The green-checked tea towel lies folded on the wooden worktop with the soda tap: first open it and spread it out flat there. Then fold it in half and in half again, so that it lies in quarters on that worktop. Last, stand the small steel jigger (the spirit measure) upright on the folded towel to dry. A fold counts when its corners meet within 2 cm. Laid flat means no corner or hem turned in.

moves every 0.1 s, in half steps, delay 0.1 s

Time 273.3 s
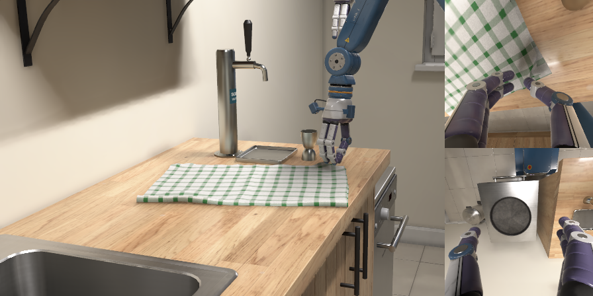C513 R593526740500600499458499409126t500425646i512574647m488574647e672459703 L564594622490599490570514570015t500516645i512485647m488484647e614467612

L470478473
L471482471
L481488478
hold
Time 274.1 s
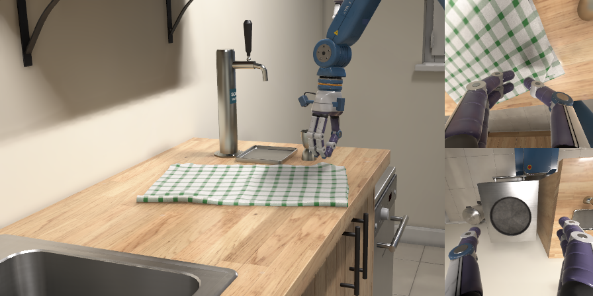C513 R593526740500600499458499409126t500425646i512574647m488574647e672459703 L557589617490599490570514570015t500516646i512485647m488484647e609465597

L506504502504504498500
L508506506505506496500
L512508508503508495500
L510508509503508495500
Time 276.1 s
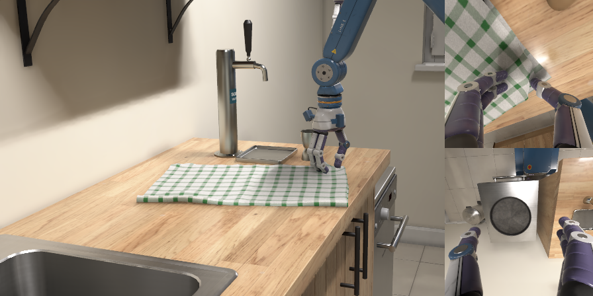C513 R593526740500600499458499409126t500425646i512574647m488574647e672459703 L562600624501600501582499558036t500527646i512474646m488474646e602471601

hold
Lt500507500i500493500m500493501
L504500498t500512500i500487500m500488501
Lt500513499i500486500m500486500
L506500499t500506500i500487500m500487500
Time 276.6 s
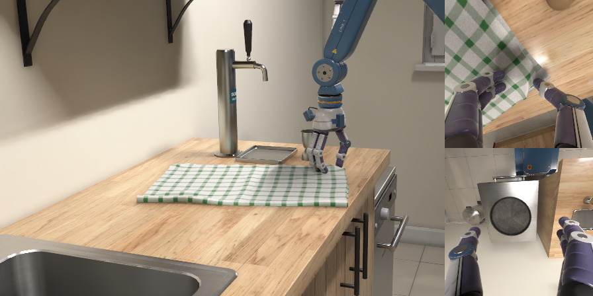C513 R593526740500600499458499409126t500425646i512574647m488574647e672459703 L562600625501600501582499558049t500535646i512468646m488469646e602471602

L507500500t500501500m500490500
L507500500i500497500m500497500
L507500500t500495500i500505500m500505500
L507500500t500490499i500511500m500511500
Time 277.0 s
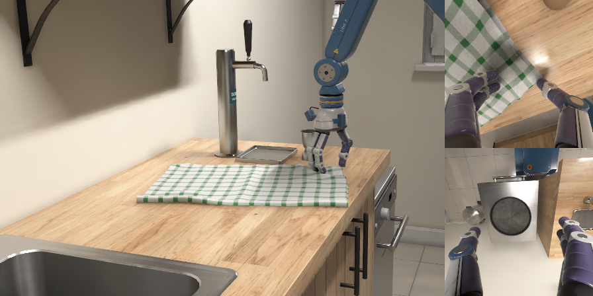C513 R593526740500600499458499409126t500425646i512574647m488574647e672459703 L563600625501600501582499558061t500538645i512459646m488460646e603471603

L507500500t500485497i500515498m500516498
L507500500t500489498i500512499m500513499
L506500499500500500500i500508499
Lt500498501i500504501m500505501
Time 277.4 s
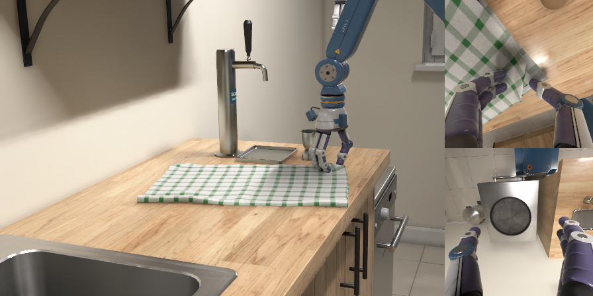C513 R593526740500600499458499409126t500425646i512574647m488574647e672459703 L564600626501600501582499558034t500525643i512473645m488474645e604471604

Lt500500501m500502501
Lt500501501
Lt500501501
Lt500499500i500502500m500503500
L503496499t500492498i500508498m500508498
L504494498t500483494i500514496m500515496
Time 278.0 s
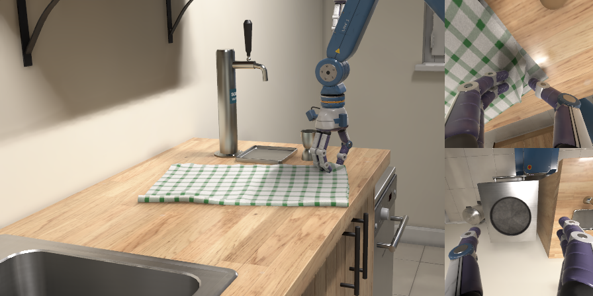C513 R593526740500600499458499409126t500425646i512574647m488574647e672459703 L564600626501600501582499558031t500524644i512476646m488476646e604471605

Lt500480492i500517495m500517495
Lt500484494i500514496m500514496
Lt500507506i500496504m500497504
L501498498t500513507i500496505m500493505
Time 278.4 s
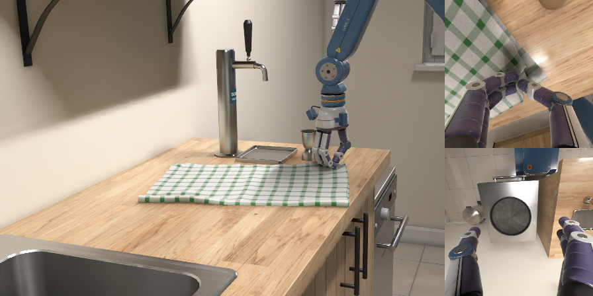C513 R593526740500600499458499409126t500425646i512574647m488574647e672459703 L564600626501600501582499558000t500507639i512490642m488491642e604470604

Li500497504m500492504
Li500502501m500495501
Li500505500
Li500505500
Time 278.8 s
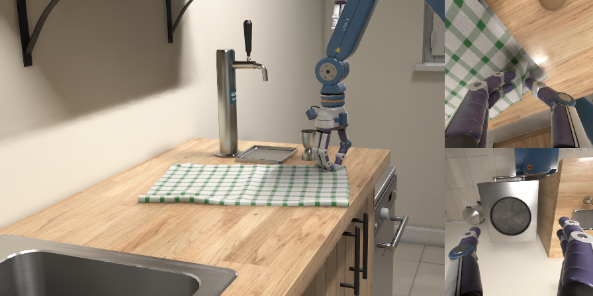C513 R593526740500600499458499409126t500425646i512574647m488574647e672459703 L564600626501600501582499558017t500519645i512487647m488483647e604470604

Li500505500
Li500505500
R504500498 Li500505500
L504498498i500505500
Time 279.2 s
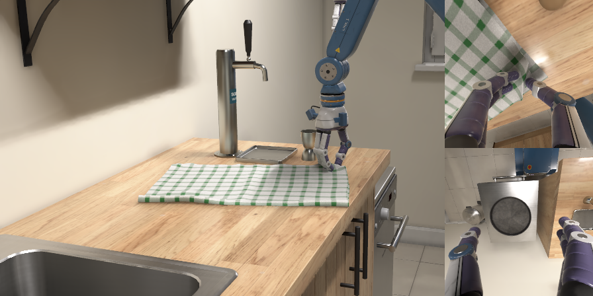C513 R593526740500600499458499409126t500425646i512574647m488574647e672459703 L564600626501600501582499558014t500519645i512493647m488483647e604470605

Li500506500
Lt500496499i500504498m500504499
Lt500487495i500509495m500511496
Lt500479491i500514492m500517494
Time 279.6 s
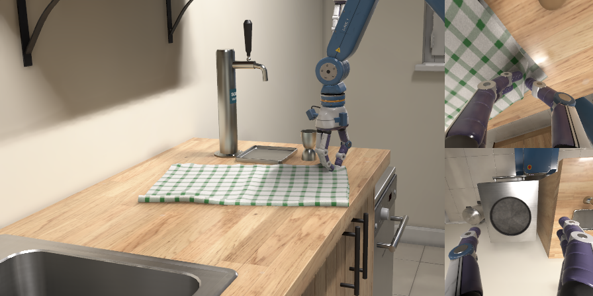C513 R593526740500600499458499409126t500425646i512574647m488574647e672459703 L564600626501600501582499558009t500518645i512499646m488484646e604470605

Lt500480490i500514492m500516493
Lt500483492m500511496
Lt500484492i500515492m500508497
hold
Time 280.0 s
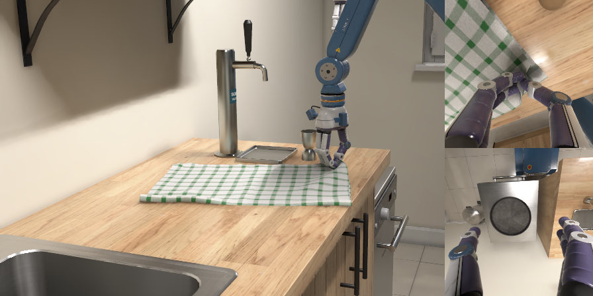C513 R593526740500600499458499409126t500425646i512574647m488574647e672459703 L564600626501600501582499558000t500510642i512500645m488496642e604470605

Lm500507497
Lt500484492
hold
L504496498m500507497
L504492498i500516492
L504488498
L503486499
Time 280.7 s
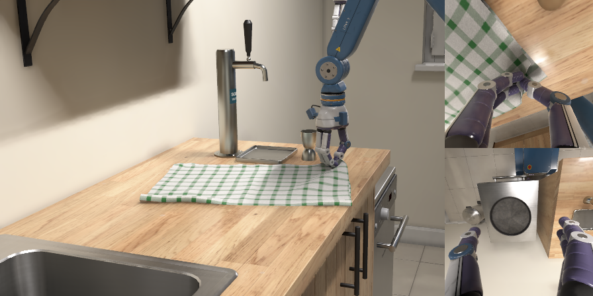C513 R593526740500600499458499409126t500425646i512574647m488574647e672459703 L564599626501600501582499558000t500510643i512500645m488496643e605470604

L504486501t500484492m500508497
L504484501
R506498499 L506486499
L504488498t500483491i500517491m500508496
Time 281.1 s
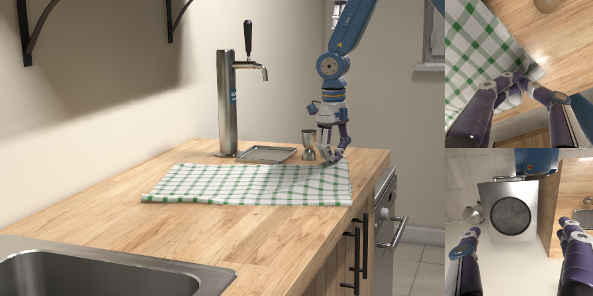C513 R593526740500600499458499409126t500425646i512574647m488574647e672459703 L564596626501600501582499558000t500510643i512500645m488497643e607468604

hold
hold
hold
L503498499
Lt500485492i500515492m500506497
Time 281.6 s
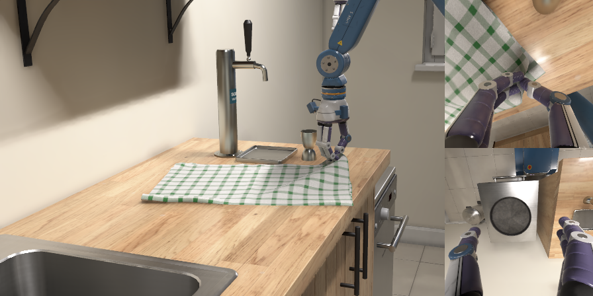C513 R593526740500600499458499409126t500425646i512574647m488574647e672459703 L564595626501600501582499558000t500510643i512500645m488497643e608468604

Lt500496497i500501497m500496500
Lt500511502i500483501m500482503
Lt500519503i500477501m500477504
Lt500521503i500477501m500479503
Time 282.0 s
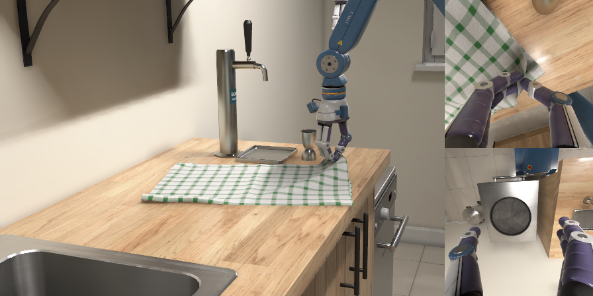C513 R593526740500600499458499409126t500425646i512574647m488574647e672459703 L564595626501600501582499558006t500514643i512493645m488488645e608468604

Lt500512501i500482501m500488501
Lt500504500i500490500m500495500
Li500496500
Li500499500
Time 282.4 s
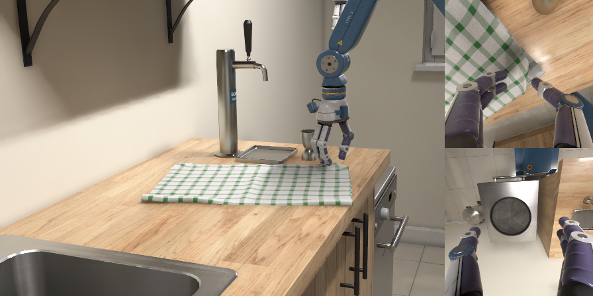C513 R593526740500600499458499409126t500425646i512574647m488574647e672459703 L564595626501600501582499558040t500529645i512472646m488472647e608468604

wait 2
L501486496
L499474490
L496468473497496501500
L494474455496490499500
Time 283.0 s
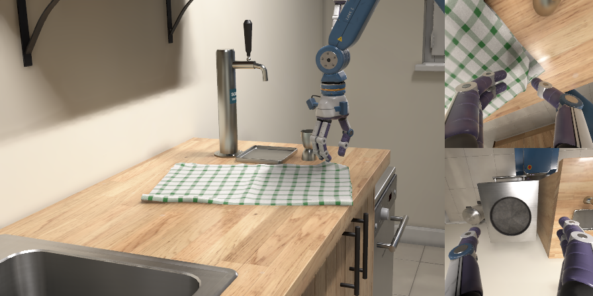C513 R593526740500600499458499409126t500425646i512574647m488574647e672459703 L564592625501600501582499558040t500529645i512472646m488472647e609466602

L489484430495482497500
L485496411494476494500
L482502398493474493500
L482502394490474493500
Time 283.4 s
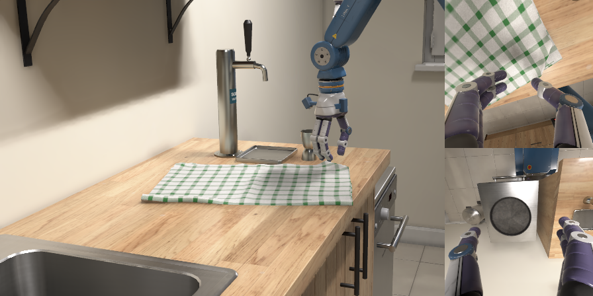C513 R593526740500600499458499409126t500425646i512574647m488574647e672459703 L561590611504600499573498568040t500529645i512472646m488472647e605468580

L487502397489474495500
L490502397487472494500
L491502395487472494500
L489502394488474492500
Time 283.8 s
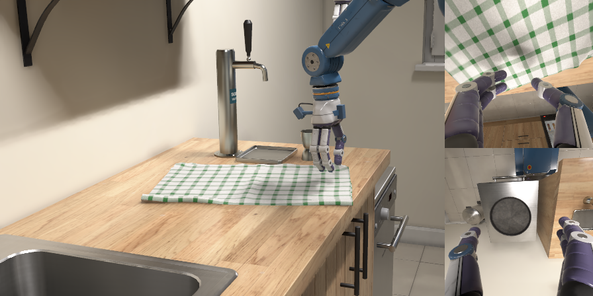C513 R593526740500600499458499409126t500425646i512574647m488574647e672459703 L557590592509599495559499581040t500529645i512472646m488472647e602482550

L493504399488476492500
L498506407490478493500
L503512425491484496500
L506518444492490497500
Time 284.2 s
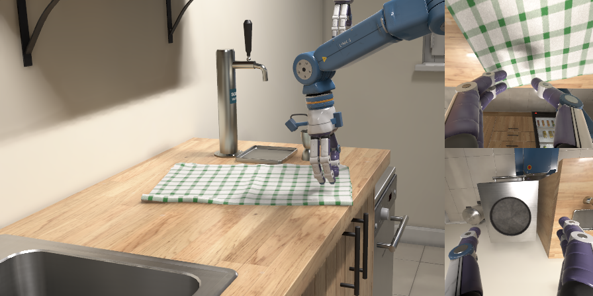C513 R593526740500600499458499409126t500425646i512574647m488574647e672459703 L553592574514599491545502589040t500529645i512472646m488472647e605501529

L510522461495494497500
L512526472
L512524479
L512516482
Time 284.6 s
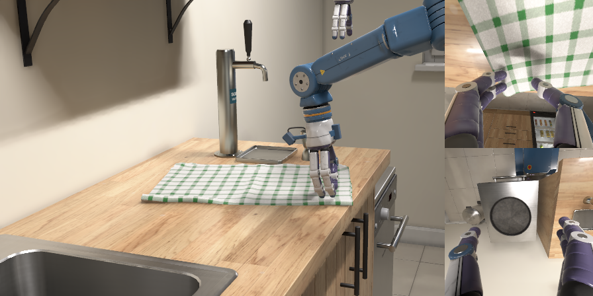C513 R593526740500600499458499409126t500425646i512574647m488574647e672459703 L552598569515598489542503591040t500529645i512472646m488472647e605508526

L514506483
L516498487500500500500
L516498487
hold
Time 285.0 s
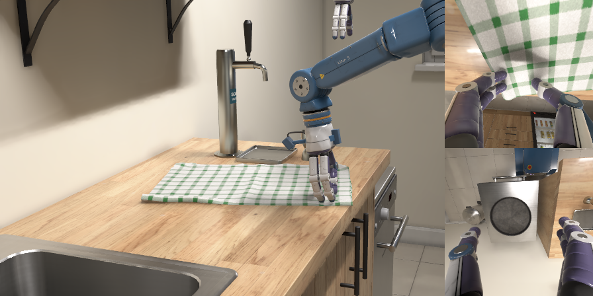C513 R594526740500600499458499409126t500425646i512574647m488574647e672459703 L551600569515598489542504590040t500529645i512472646m488472647e604508526

L516498484
L513498477501502498500i500499501
L507498468499506497500
L504498459499508497500
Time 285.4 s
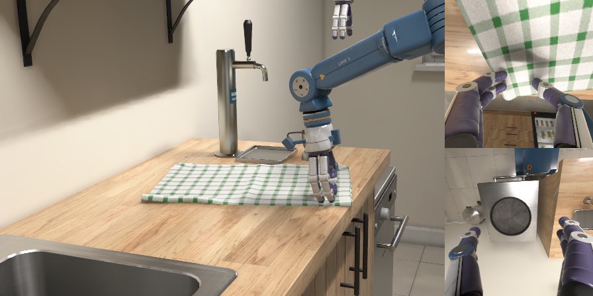C513 R594526740500600499458499409126t500425646i512574647m488574647e672459703 L551600568515598489544503590040t500530645i512473646m488472647e604510525

L501498455499510497500
L501498452498510496500t500499500i500497501
L499498451498510496500i500496501
L501498452498510496500
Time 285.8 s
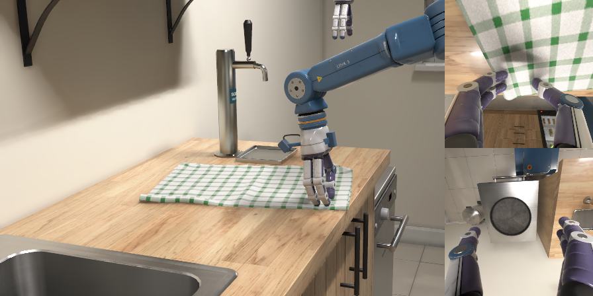C513 R594526740500600499458499409126t500425646i512574647m488574647e672459703 L548600562515598487550504587040t500530645i512474646m488472647e605512524

L501498452499510497500
L502498451499510497500i500495501
L502498451499510497500
L504498452499510497500i500495501
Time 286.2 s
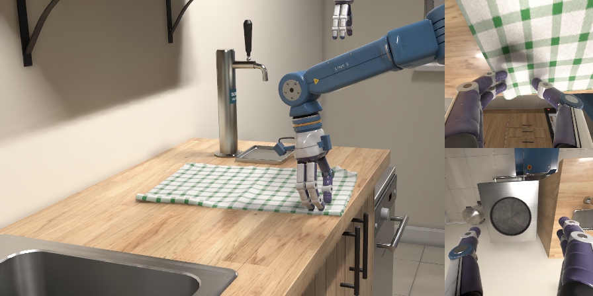C513 R594526740500600499458499409126t500425646i512574647m488574647e672459703 L544600555515598485557504582040t500529645i512473646m488472647e605515523

L502498453498510499500t500499500
L505498457498510499500i500495501
L509498462499508497500
L513498470
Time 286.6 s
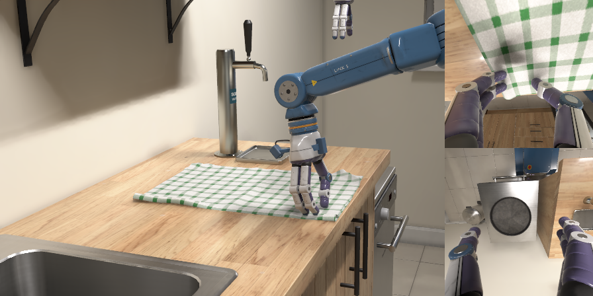C513 R594526740500600499458499409126t500425646i512574647m488574647e672459703 L541600548515597483563504578040t500529645i512472646m488472647e605516522

Lt500499501
hold
hold
hold
L521484487t500492500i500504501m500506500
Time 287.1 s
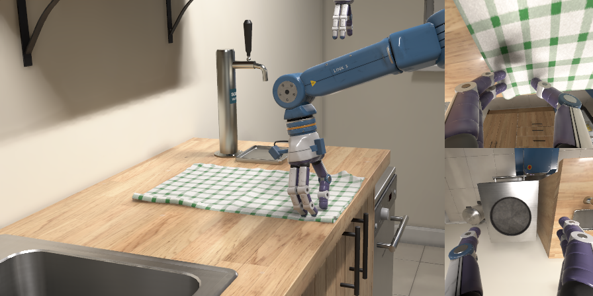C513 R594526740500600499458499409126t500425646i512574647m488574647e672459703 L540600547515597483563504577040t500528646i512471647m488472647e605516522

L522470488t500487499i500512500m500512500
L528462502499500497500t500491499m500512500
L534462521501502496500t500494499m500505500
L544468546501504496500t500497500i500506500m500505500
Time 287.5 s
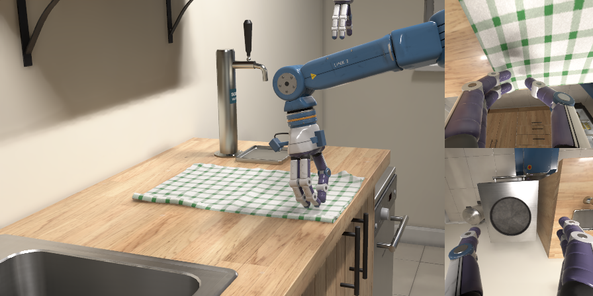C513 R593526740500600499458500409126t500425646i512574647m488574647e672459703 L541595549515597483564504577020t500518645i512481647m488482647e606516522

L552480566502506494500t500495499i500503499m500503499
L557488577502506497500t500488496i500509497m500510497
L557492580506506502500t500496499i500504499m500503499
L558492582509506504500t500503501i500500501m500499501
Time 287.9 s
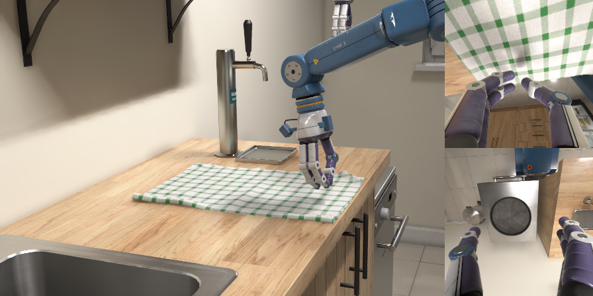C513 R593526740500600499458499409126t500425646i512574647m488574647e672459703 L549591565516597482567503574005t500510643i512487645m488488645e604504528

L557492580509506504500
L558496575505508503500
L556500571499508504500
L555504569495508504500
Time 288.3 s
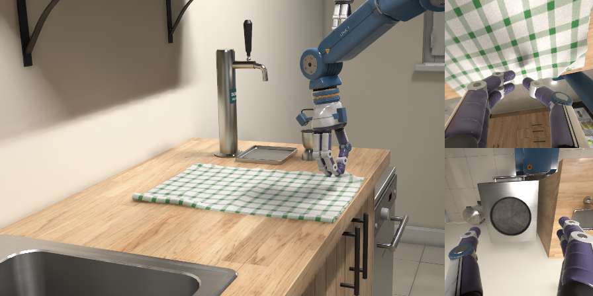C513 R593526740500600500458500409126t500425646i512574647m488574647e672459703 L559591583511598484572503570012t500515645i512486647m488486647e603490539

L555506566492508504500
L555506566489510505500
L555506566489510505500
L547506558492508504500
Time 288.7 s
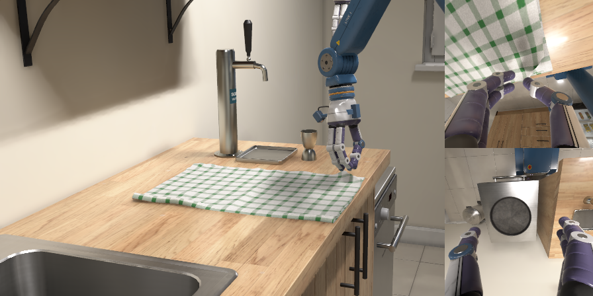C513 R593526740500600500458500409126t500425646i512574647m488574647e672459703 L569592598506597475576511564013t500515645i512486647m488486647e603471571

L536506546495506504500
L519504525499504502500
hold
hold
